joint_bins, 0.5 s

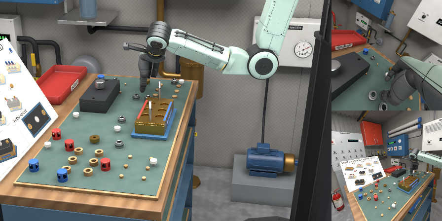R joints 5 6 106 -40 -100 83, 533 -170 58, 16 -5 -99, -11 -99 4, 19, tips 19 30 148, 20 83 150, 8 52 90, -14 48 80. Torso joints 761. Base. Camera 672 1443 720, -12 -90 -43, -99 13 1

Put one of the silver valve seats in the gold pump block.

121 142 114 134 126 84 49 128 128 128 128 128 128 128 128 128 128 128 128 128 128 128 128
